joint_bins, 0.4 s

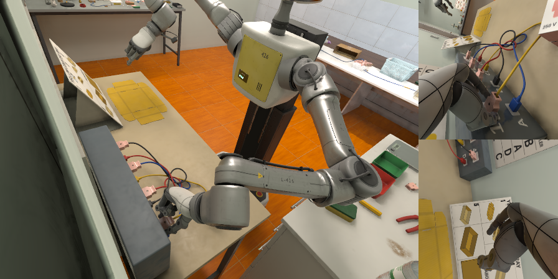R joints 129 98 -126 131 -119 50 -157, 517 -359 253, 31 -46 -83, 82 57 -1, 30, tips 13 19 134, 16 83 135, 7 47 80, -11 43 71. L joints 47 65 -36 93 103 -61 -82, 710 331 133, 51 -7 -86, 15 99 1, 19, tips 14 -26 134, 16 -73 135, 7 -48 67, -11 -47 60. Torso joints 681. Base. Camera 834 571 686, -50 -54 -67, -81 57 14

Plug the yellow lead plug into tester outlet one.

128 128 128 128 128 128 128 73 128 128 128 128 128 128 128 128 128 128 128 128 128 128 128 128 128 128 128 79 127 137 128 128 117 128 128 129 133 128 130 133 128 128 128 128
